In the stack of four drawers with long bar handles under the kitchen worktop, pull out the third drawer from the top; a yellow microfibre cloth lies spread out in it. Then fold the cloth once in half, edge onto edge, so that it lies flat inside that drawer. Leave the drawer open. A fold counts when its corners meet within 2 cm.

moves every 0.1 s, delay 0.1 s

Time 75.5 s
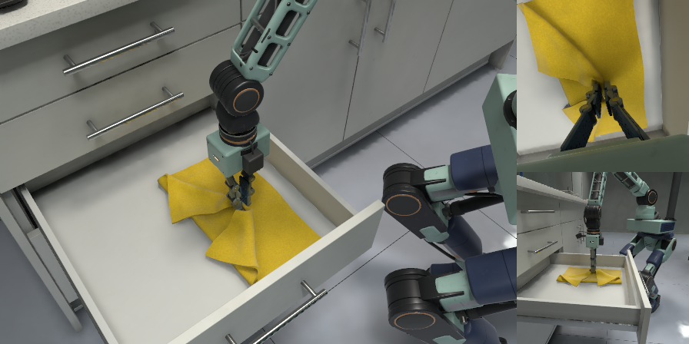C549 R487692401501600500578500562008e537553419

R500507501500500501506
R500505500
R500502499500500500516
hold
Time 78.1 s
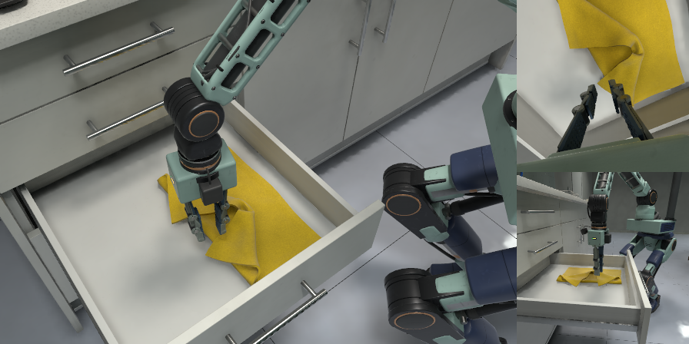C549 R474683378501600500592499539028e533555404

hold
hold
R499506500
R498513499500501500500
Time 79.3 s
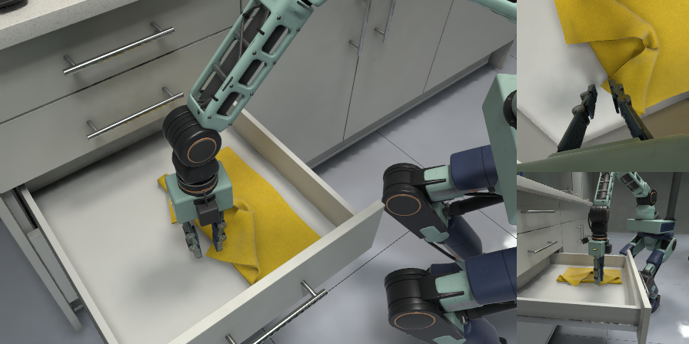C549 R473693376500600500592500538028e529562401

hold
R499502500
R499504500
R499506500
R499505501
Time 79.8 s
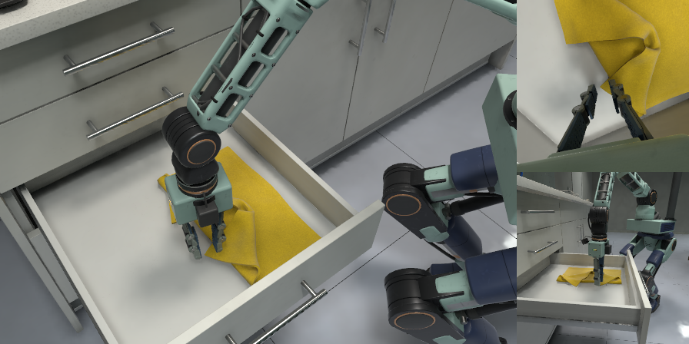C549 R473694376501600500593500538028e529563401

R500504501
R500504500
R500504500
R500504500
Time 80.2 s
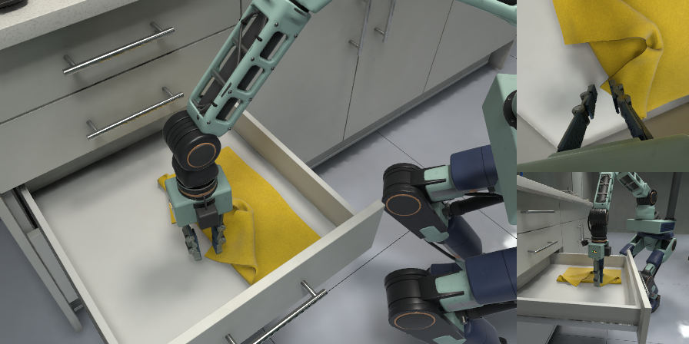C549 R472696376500600500593500538028e528565401

R500503500
R500504500
R501504500
R500499500
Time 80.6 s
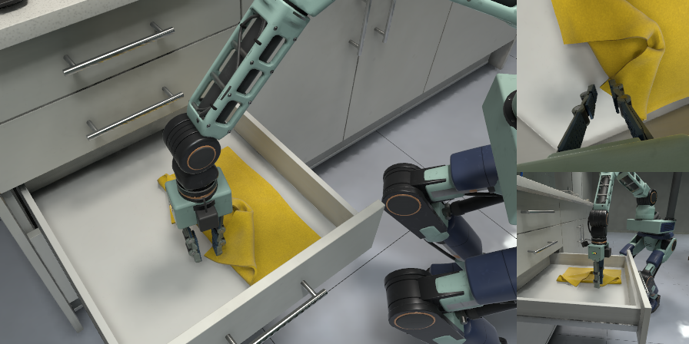C549 R472697376500600500593500538028e528566401

R500499500
hold
hold
hold
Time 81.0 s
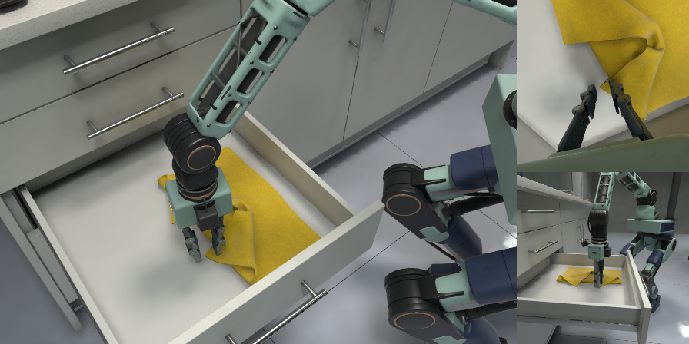C549 R472697376500600500593500538028e528565401

hold
R500501500500500500494
hold
R500502500
hold
R500502499499500501495
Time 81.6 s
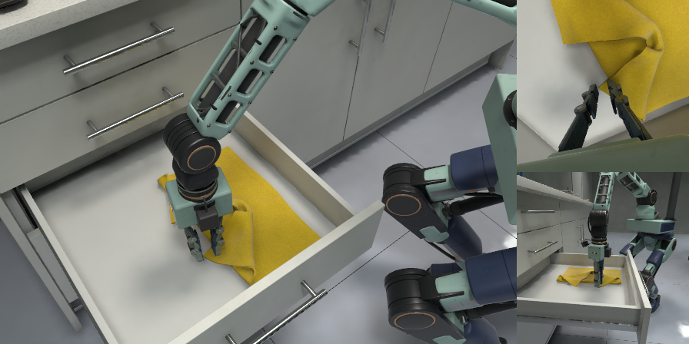C549 R472697376501600500593500538022e528565401

hold
R500501500500500500500
R500502500
R499502500500500500494
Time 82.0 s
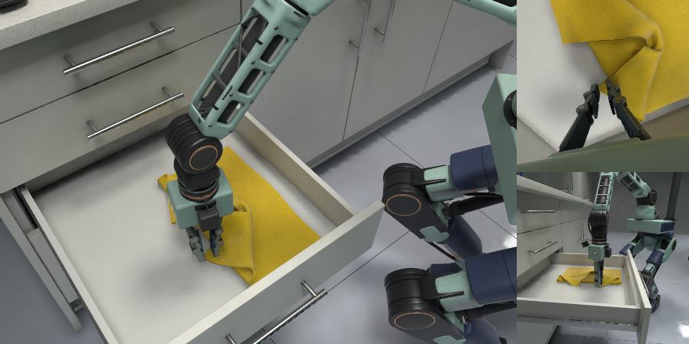C549 R473697376500600499593500538017e528565401

hold
R500502500
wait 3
R500502500
hold
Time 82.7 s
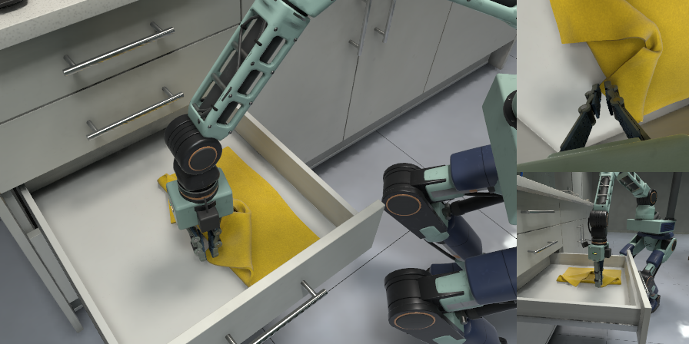C549 R472698376500600499593500538011e528566401

hold
hold
R500503500
hold
R500502500
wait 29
R500503500
hold
R500502500
hold
hold
hold
hold
hold
R500503500500500500497
hold
R500502500500500500497
hold
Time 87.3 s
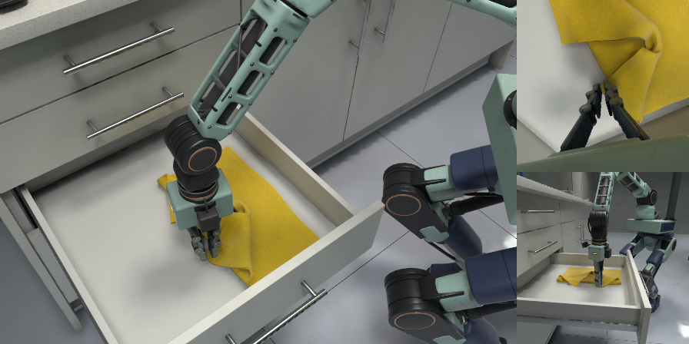C549 R473698376501600500593500538006e528566401

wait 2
R499503499
hold
R500502500
hold
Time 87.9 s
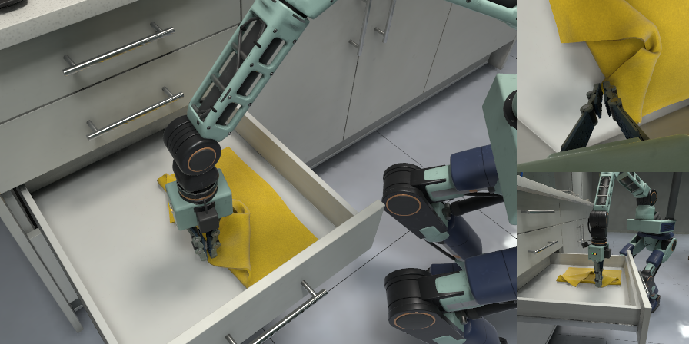C549 R472698376501600500593500538006e528566401

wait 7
R500503500
hold
R500502500
hold
hold
hold
hold
R500503500
hold
R500502500
hold
hold
hold
hold
R500503500
hold
R500502500
hold
hold
hold
hold
R500503500
hold
R500502500
hold
hold
hold
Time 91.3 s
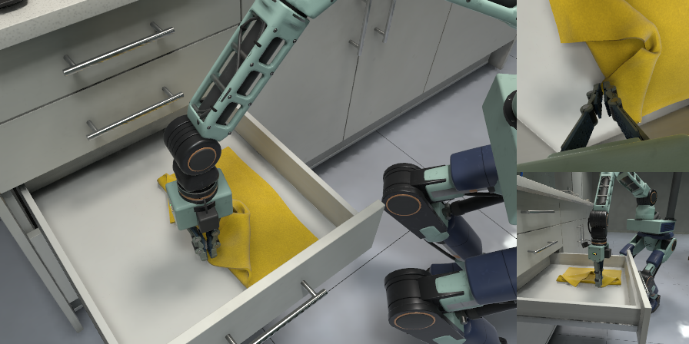C549 R472698376501600500593500538006e528566401

hold
R500503500
hold
R500502500
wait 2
R500503500500500500495
hold
R500502500
hold
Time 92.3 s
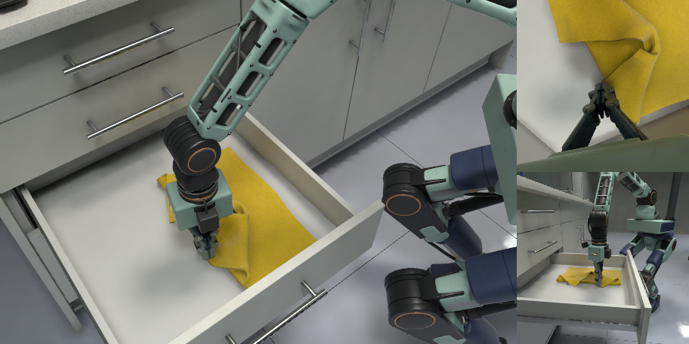C549 R472698376501600500593499538000e528566401

hold
R500502499
hold
R500503500
hold
R500502500
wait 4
R500498500
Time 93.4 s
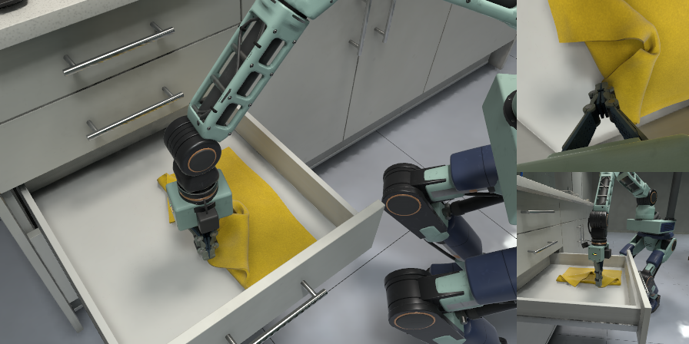C549 R472698376501600500593500538000e528566401

R500496500
R501493500499499501500
R502490500
R503487501500501500500
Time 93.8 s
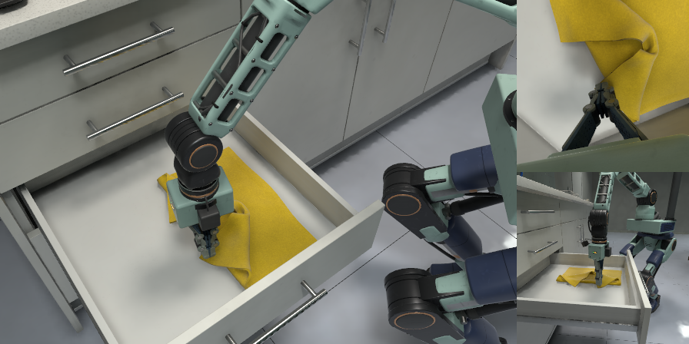C549 R473696376500600499592500538000e528565402

R505486501500502499500
R506486501500503500500
R508487500500503500500
R509487500500503500500
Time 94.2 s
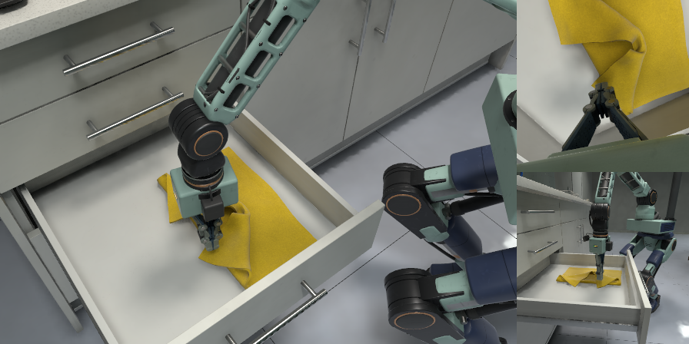C549 R475690376500600499593501535000e531559402

R510488500500504500500
R511490501500504499500
R510492502500504499500
R507495502
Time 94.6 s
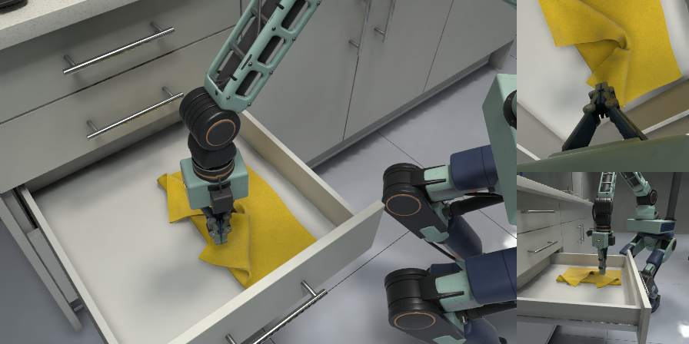C549 R480685376500600499595500530000e534553402

R503498500500501500500
hold
hold
R495502500
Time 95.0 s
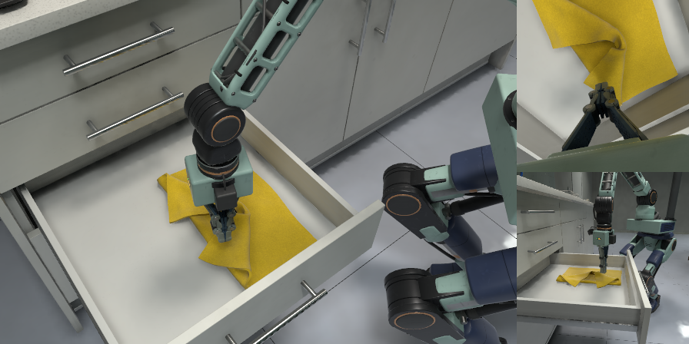C549 R481684377500600499596501529000e535551402

R491504499
R488507498
R486509498501500500500
R486513498
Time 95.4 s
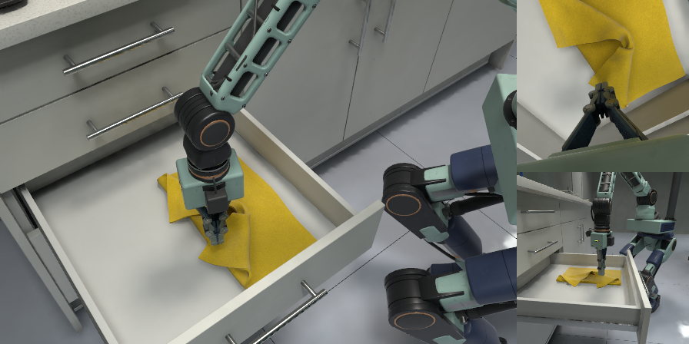C549 R477686376500600499596500529000e533554402

R486515498
R487516499500501500500
R490514499
R495509499
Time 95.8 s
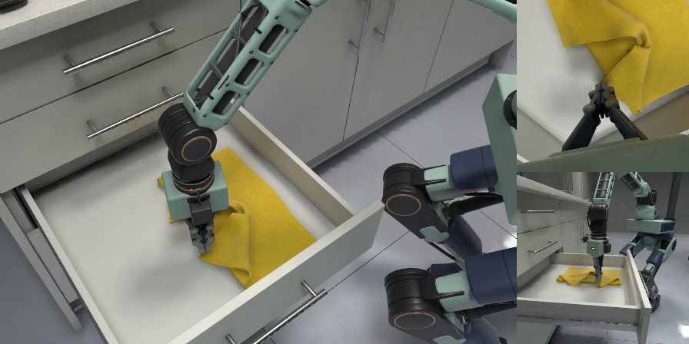C549 R471693376501600500596499528000e529562400

hold
hold
hold
R500501500
R500504499
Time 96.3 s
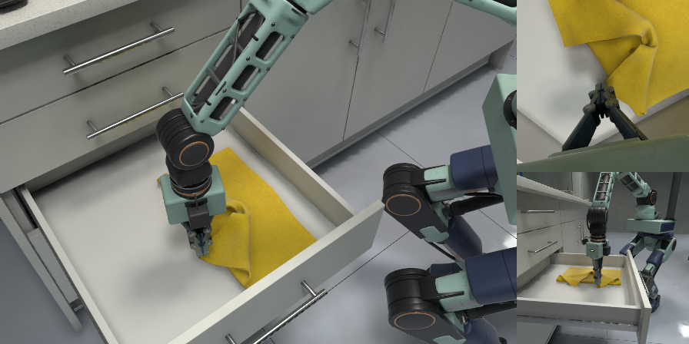C549 R470694375500600500596500528000e528564400

R501505499
R501505499
R500504500
R500503500
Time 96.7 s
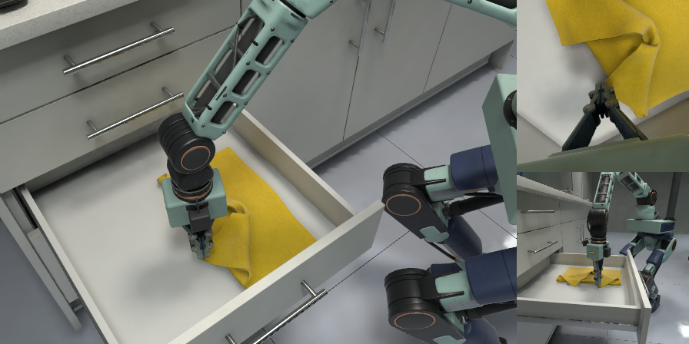C549 R471696375500600500596500528000e528565399

R500503500
R500503500
R500503500
R500503500
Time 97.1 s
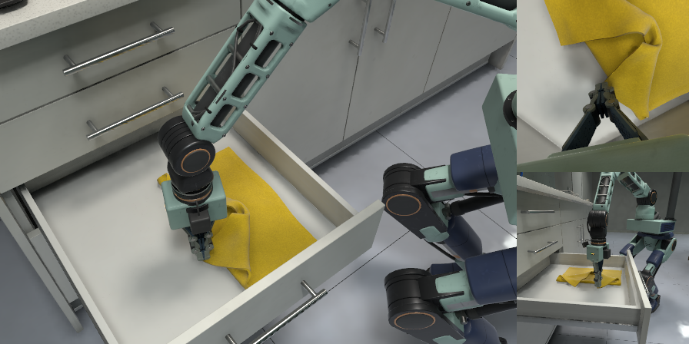C549 R470697375500600500596500528000e527567399

R500504500
R500504500
R500504500
R500500500
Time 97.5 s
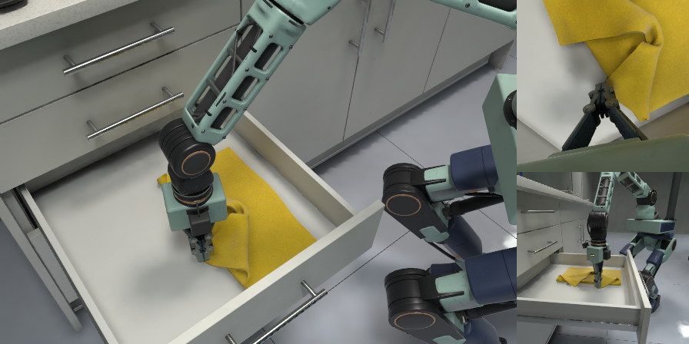C549 R470698375500600500596500528000e527567399

hold
hold
hold
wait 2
R498501500
